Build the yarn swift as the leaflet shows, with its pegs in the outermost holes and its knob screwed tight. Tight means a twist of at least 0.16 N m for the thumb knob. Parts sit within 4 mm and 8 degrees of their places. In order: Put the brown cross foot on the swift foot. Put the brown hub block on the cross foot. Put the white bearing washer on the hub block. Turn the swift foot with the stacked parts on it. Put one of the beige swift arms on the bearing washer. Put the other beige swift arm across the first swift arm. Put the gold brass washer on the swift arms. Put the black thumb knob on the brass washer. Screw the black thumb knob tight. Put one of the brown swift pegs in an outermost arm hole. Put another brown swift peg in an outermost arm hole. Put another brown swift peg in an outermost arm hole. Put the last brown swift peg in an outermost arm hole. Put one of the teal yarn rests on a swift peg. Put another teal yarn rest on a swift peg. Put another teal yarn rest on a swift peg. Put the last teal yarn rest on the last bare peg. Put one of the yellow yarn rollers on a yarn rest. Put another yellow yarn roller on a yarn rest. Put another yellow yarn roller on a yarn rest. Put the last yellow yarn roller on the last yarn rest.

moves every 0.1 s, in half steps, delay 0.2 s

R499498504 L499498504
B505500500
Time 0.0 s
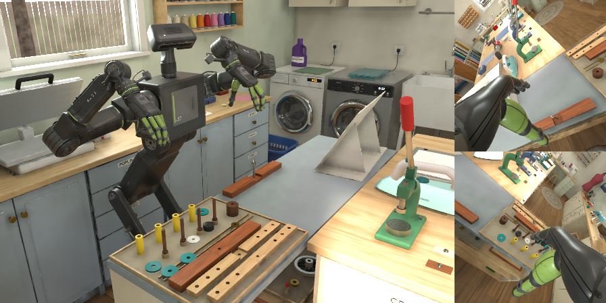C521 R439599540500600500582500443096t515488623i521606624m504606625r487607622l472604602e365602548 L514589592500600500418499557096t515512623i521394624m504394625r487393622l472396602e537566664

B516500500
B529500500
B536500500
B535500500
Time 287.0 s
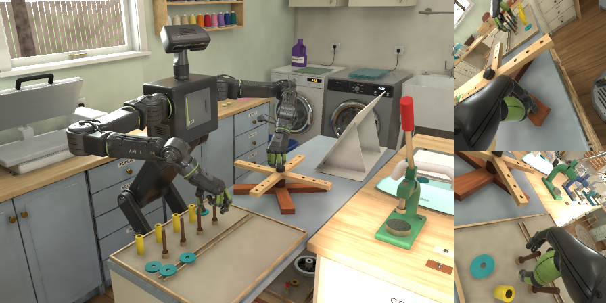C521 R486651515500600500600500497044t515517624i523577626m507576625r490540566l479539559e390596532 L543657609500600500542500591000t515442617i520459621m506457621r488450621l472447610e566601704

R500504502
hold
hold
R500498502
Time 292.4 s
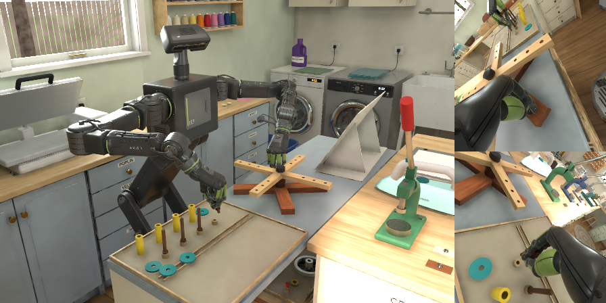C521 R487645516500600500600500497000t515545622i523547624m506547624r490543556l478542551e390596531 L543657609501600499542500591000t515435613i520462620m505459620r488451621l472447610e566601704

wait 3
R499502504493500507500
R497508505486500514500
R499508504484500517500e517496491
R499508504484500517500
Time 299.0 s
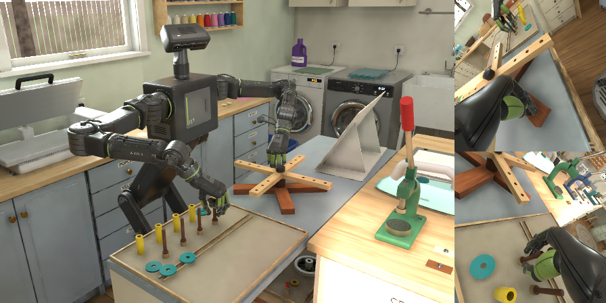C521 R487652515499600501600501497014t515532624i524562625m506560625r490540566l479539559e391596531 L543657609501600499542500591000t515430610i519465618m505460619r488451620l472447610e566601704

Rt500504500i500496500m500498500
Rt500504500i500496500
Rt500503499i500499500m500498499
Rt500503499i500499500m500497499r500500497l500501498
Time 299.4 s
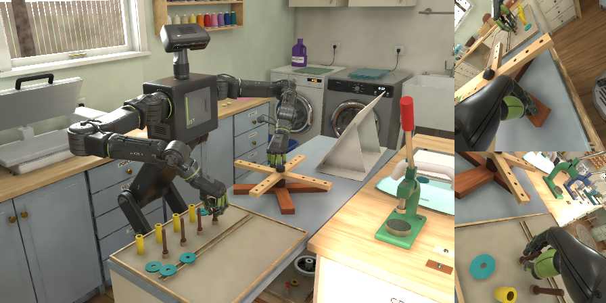C521 R487652515499600501600501497005t515536624i524558625m506556625r490540566l479539559e391596531 L543657609501600499542500591000t515430610i519465618m505460619r488451620l472447610e566601704

Rt500503499m500496499
Ri499498499r500500497l500500497
Rm500498500r500501498l500500498
Rm500499500r500501498l500501498
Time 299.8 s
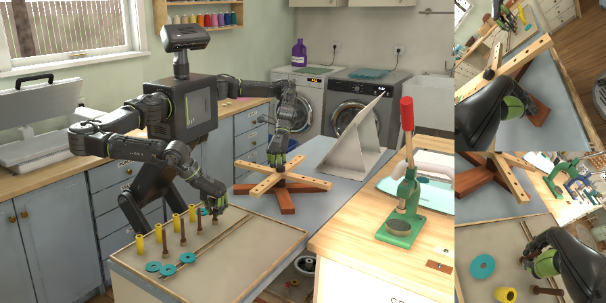C521 R487652515499600501600501497003t515538624i524557625m506554625r490540564l479540558e391596531 L543657609501600499542500591000t515430610i519465618m505460619r488451620l472447610e566601704

Rt500503499
hold
hold
hold
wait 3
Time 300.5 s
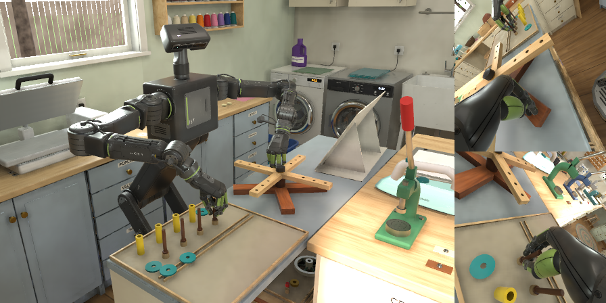C521 R487652515499600500600501497002t515538624i523557625m506553625r490541561l479541555e391596531 L543657609501600499542500591000t515430610i519465618m505460619r488451620l472447610e566601704

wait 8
R500494502
R500492502
R500488502
R501484504
R501482504
R500482502
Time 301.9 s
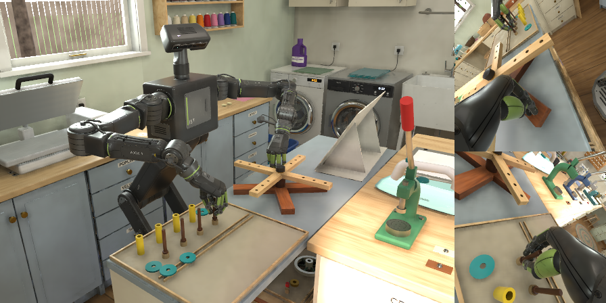C521 R487651515499600500600501497002t515538624i523557625m506553625r490541561l479541555e390596531 L543657609501600499542500591000t515430610i519465618m505460619r488451620l472447610e566601704

R498482502
R498484502
R500490502
hold
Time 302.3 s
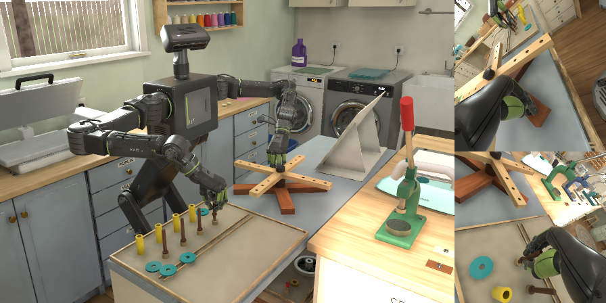C521 R487647515499600500600501497002t515538624i523557625m506553625r490541561l479541555e390595531 L543657609501600499542500591000t515430610i519465618m505460619r488451620l472447610e566601704

hold
R502490502
R503480504
R505470505
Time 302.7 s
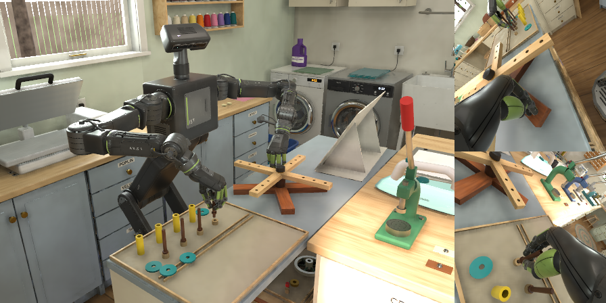C521 R487646515499600501600501497002t515538624i523557625m506553625r490541561l479541555e390595531 L543657609501600499542500591000t515430610i519465618m505460619r488451620l472447610e566601704

R513466506
R532468511
R551472516498500498500
R564474521t499502500i500499500m500498499
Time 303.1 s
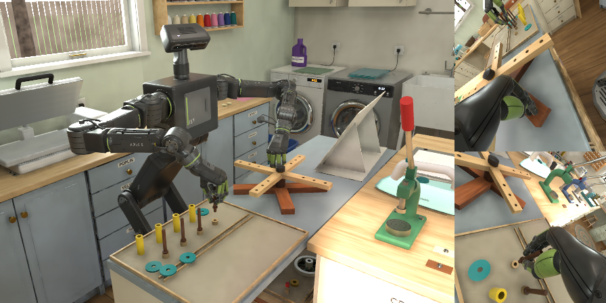C521 R488641516499600501600501497002t515538624i523557625m506553625r490541561l479541555e391595531 L543657609501600499542500591000t515430610i519465618m505460619r488451620l472447610e566601704

R568474520500500500500
R570474522
R568476524
R566478524t500504499i500498500m500498499
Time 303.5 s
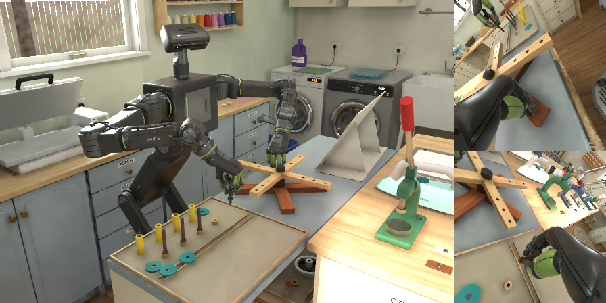C521 R501635519500600500600500497003t515537624i523557625m506553625r490541561l479541555e403596526 L543657609501600499542500591000t515430610i519465618m505460619r488451620l472447610e566601704

R566480524
R567484526e566492494
R569486528t500502499
R569490530m500499500l500499500
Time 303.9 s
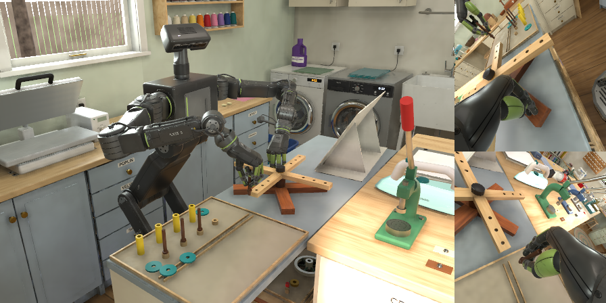C521 R516631524499600500600501497002t515538624i524557626m506553625r490541561l479541555e418596523 L543657609501600499542500591000t515430610i519465618m505460619r488451620l472447610e566601704

R567492530r500499501l500499501
R567494528t500501500i500499499
R569496528r500500502l500500501
R569498530t501502500r500500501l500500501
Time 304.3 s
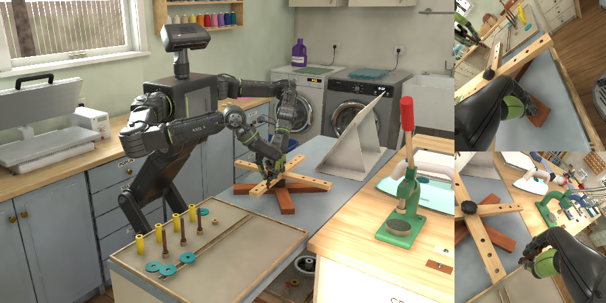C521 R531629530499600500600501497002t515538624i524557626m506553625r490541561l479540555e434595523 L543657609501600499542500591000t515430610i519465618m505460619r488451620l472447610e566600704

R567498530i499498500e565492516
R565498530
R565496530i500499500
R568498532t500501499
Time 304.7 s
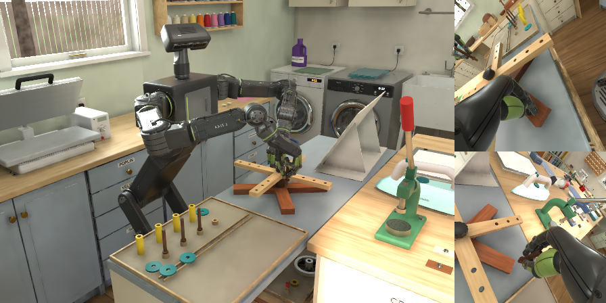C521 R547629535499600500600501497002t515537625i524557625m506552625r490541563l479540557e449594527 L543657609501600499542500591000t515430610i519465618m505460619r488452620l472447610e566601704

R568498532r500500501 L501512508
R567498530l500500501
R565498529t500501500m500501500
R561500527t501504499i499497499m499500500
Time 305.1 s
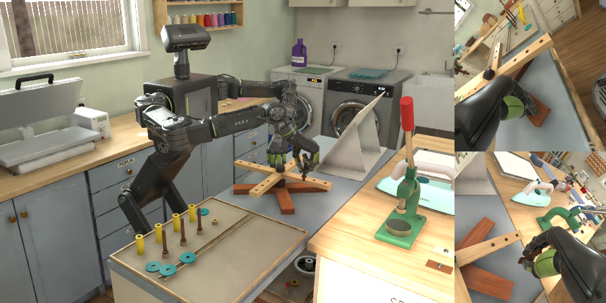C521 R562629542499600500600501497002t515537624i524557626m506552625r490541563l479540557e464593533 L543657609501600499542501591000t515430610i519465618m505460619r488451620l472447610e566601704

R555504526t501505499r500500499l500500499
R541512518m500499500r500500498
R526518510t500503499m500498499l500500498
R515516506r500500498
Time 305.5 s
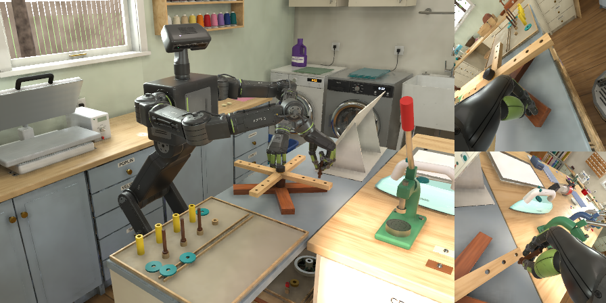C521 R576629548499600500600501497001t515538624i524557626m506553625r490541564l478540558e477593542 L543657609501600499542501591000t515430610i519465618m505460619r488451620l472447610e566601704

R509510505t501502500m500499500
Ri500498499
Rr500500501
Rt501502499m500501500l501500501
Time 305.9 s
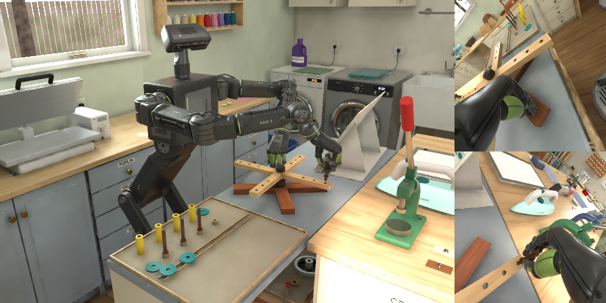C521 R580633549500600500600500497001t515538624i524557625m506551625r490541561l478540556e481594546 L543657609501600499542501591000t515430610i519465618m505460619r488451620l472447610e566601704

R498500502
Rt500501500r500500501
Ri499499500r500500501l500500501
Rt500503500i499498500m500499500
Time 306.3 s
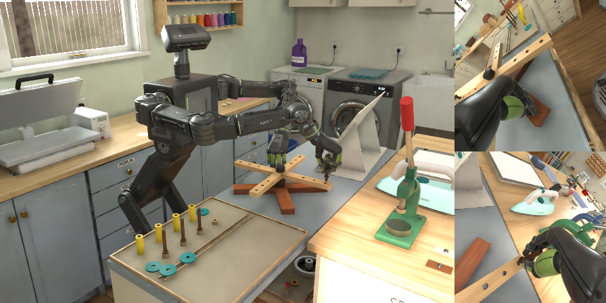C521 R580633549500600500600500497001t515538624i524557625m506552625r490541562l479540556e481595546 L543657609501600499542501591000t515430610i519465618m505460619r488451620l472447610e566601704

Rt501503499
Rt501502499
R498498500
hold
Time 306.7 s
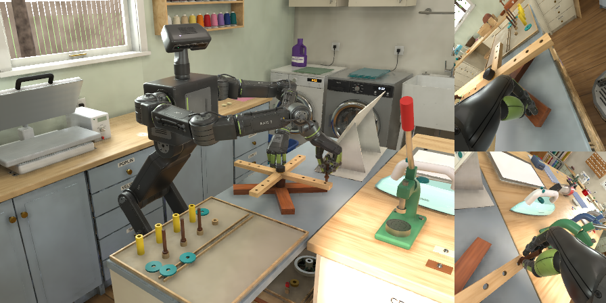C521 R580633549500600500600500497001t515538625i524557626m506552625r490541563l479539557e481595546 L543657609501600499542501591000t515430610i519465618m505460619r488451620l472447610e566601704

Rm500501500
R496500501502500498500t500501500r500500501
R494500499503500493500l500500501e486502486
R493502497505500491500
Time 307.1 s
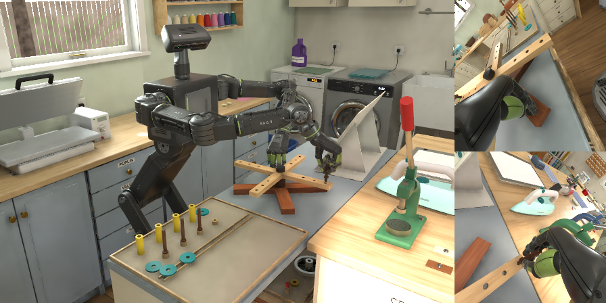C521 R580633549500600500600500497001t515538624i524557626m506552625r490541563l479539557e481595546 L543657609501600499542501591000t515430610i519465618m505460619r488451620l472447610e566601704

R491500497505500491500
R494502499505500493500
R498504500r500500501
R500506502
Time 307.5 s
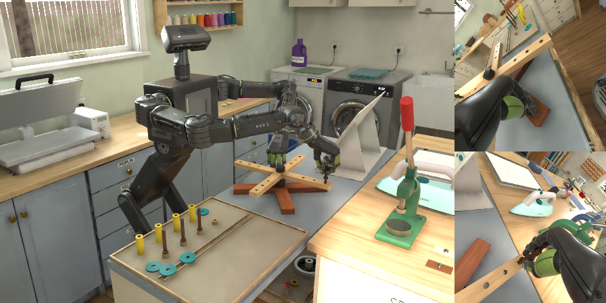C521 R579634549505600503600495497002t515537625i524557626m506552625r490541564l479539558e477596542 L543657609501600499542501591000t515430610i519465618m505460619r488451620l472447610e566601704

R500506502
R498506502
R498504500
R498504500
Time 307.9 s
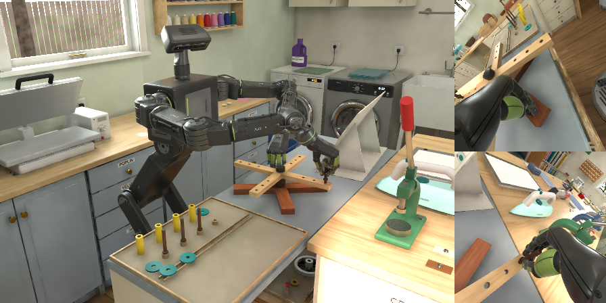C521 R579635549507600504600493497002t515537625i524557626m506552625r490541565l479539558e476597542 L543657609501600499542501591000t515430610i519465618m505460619r488451620l472447610e566601704

R498504500
R498506502
R498506502
R498506500
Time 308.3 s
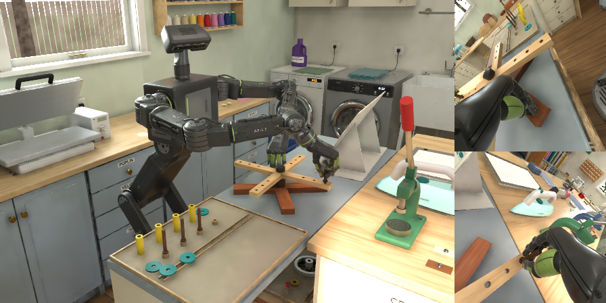C521 R579637548507600504600493497002t515537625i524557626m506552625r490541565l479540558e476598541 L543657609501600499542501591000t515430610i519465618m505460619r488451620l472447610e566601704

R498504500
R498502502
R500500502
hold
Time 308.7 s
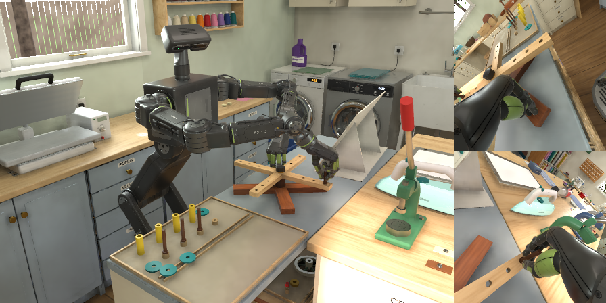C521 R579638548507600504600493497002t515537625i524557626m506552625r490541565l479540558e476599541 L543657609501600499542501591000t515430610i519465618m505460619r488451620l472447610e566601704

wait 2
R498498500
hold
R498498498
R496498499
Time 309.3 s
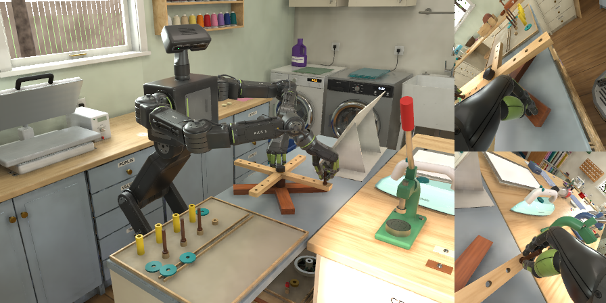C521 R579639548507600504600493497002t515537625i524557626m506553625r490541565l479540558e476599541 L543657609501600499542501591000t515430610i519465618m505460619r488451620l472447610e566601704

R493498497m500503500
R493498495m500499500
R493498493
R493498493m500501500 Li500504497
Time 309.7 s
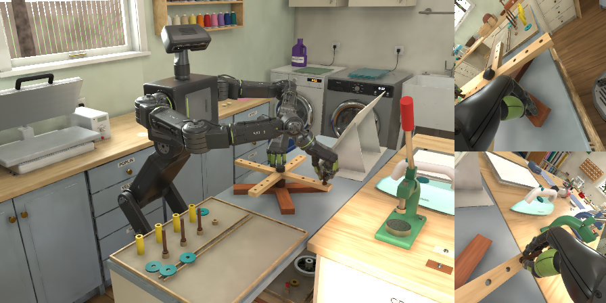C521 R578639547507600504600493497002t515538625i524556626m506554625r490541565l479540558e475599541 L543657609501600499542501591000t515429609i519466618m505460619r488451620l472447610e566601704

R493498493 Lt504497498
R493498493m501500500 Li500499501
R491496493m500501500 Lt504499499m500499501
R491496495m500501500
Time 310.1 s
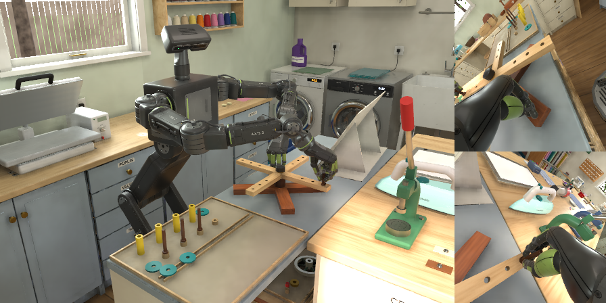C521 R576639545507600504600493497001t515538624i523555625m506554625r490541565l479540558e474599540 L543657609501600499542501591000t515426607i519472613m505461618r488451620l472447610e566601704

R493498495 Lt504500500
R493500497 Lt504504504i501497502m500498502
R493498497 Lt504505505i501496503m500497502
R496498499 Lt504505505
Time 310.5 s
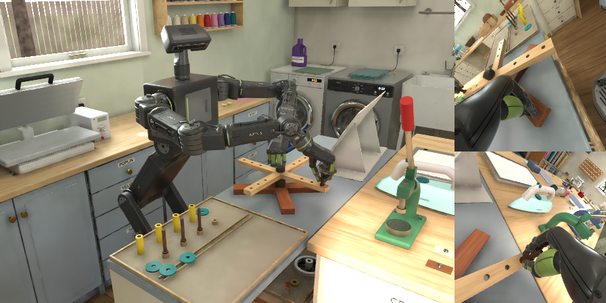C521 R575638544507600504600493497001t515538624i523555625m506555625r490541565l479540558e472600539 L543657609501600499542501591000t514425607i519470615m505461619r488451620l472447610e566601704

Lt504507505i500494503m500496502
Lt504508505
Lt504506504i500496502m500497502
Lt505500500i499497502m500499500
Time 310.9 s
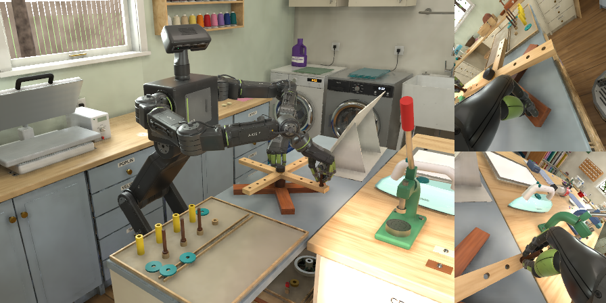C521 R574638543507600504600493497001t515538624i523555625m506555625r490541565l479540558e472600538 L543657609501600499542501591000t513427609i520469616m505460620r488451620l472447610e566601704

Lt505499499i499498502
Lt505500500i499497502
Lt505501501m500499501
Lt504502502
Lt505501501
Lt505502502
Li500496502
Ri500501500 L501510508
Rt500496500i500504500m500504500l500500501 L501504508
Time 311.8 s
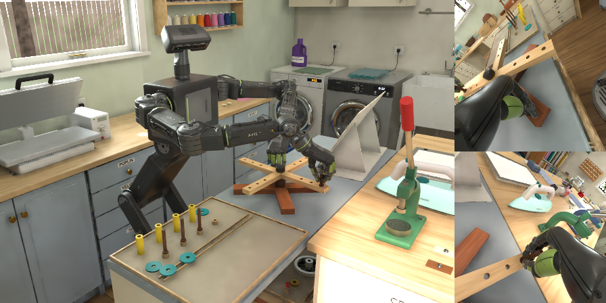C521 R574638543507600504600493497001t515538624i523555625m506555625r490541565l479540558e472600538 L543657609501600499542501591000t514427608i519471614m505460619r488451620l472447610e566601704

Rt500491500i500510500m500510500r500500501 L501498506t505500500i501497502
Rt500488500i500511500m500512500 L501492506i501497503
Ri500509500 L499482504
L496470501t505502502i500496503
L496468501t504505504i500496502m500498501
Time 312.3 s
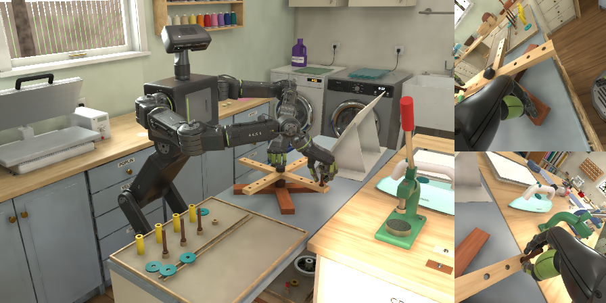C521 R574638544507600504600493497014t515533624i523561625m506562625r490541565l479540559e472600538 L543657609501600500542500591000t514426608i519472614m505460620r488449621l472447610e566601705

L498482500
L498494500t504504503
Lt505502501i500496502m500499500
hold
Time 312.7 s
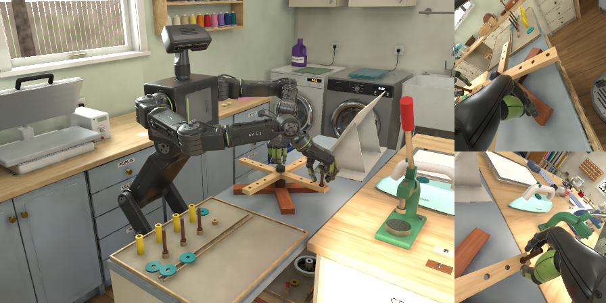C521 R574638544507600504600493497027t515526624i523568625m506568625r490541566l479540559e472600538 L543651610500600500541500591000t513427608i519471615m505460620r488449622l472447610e566599705

Lt505501501i501497502
Lt505499499i501497502m500501500
Lt505499500m500500501
R498492500 L498494500t503510506i501488507m499492503r499494501l499494501
R498482500 L498490500t503531514i502467512m499478506r499481501l498482501
R498468500 L498484502t497551517i504451513m499462506r500477500l498475500
R496458501 L499478504t496557517i502452513m498463507r501478499l501481499
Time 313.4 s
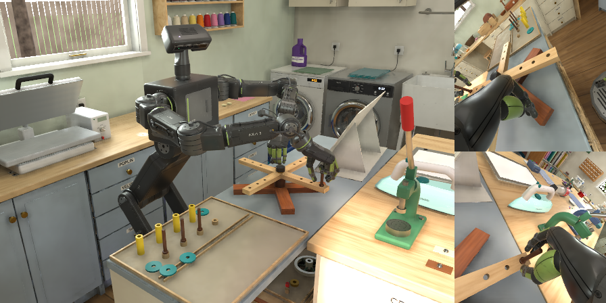C521 R575638543507600504600494497027t515526624i523568625m506568625r490541566l479540559e472599538 L543651610500600500542500591000t513426608i519472614m505460620r487448622l472446610e566598705

R496446501 L499472506t499556518i501462508l501489499e501480504
R494434501e503464504 L499466506t497552517i500475504m498463512l502493499
R492426499 L501462508t499553518i501476504m498463512e501486504
R487426496 L503462508t496552518i500476505m498462513r500499500
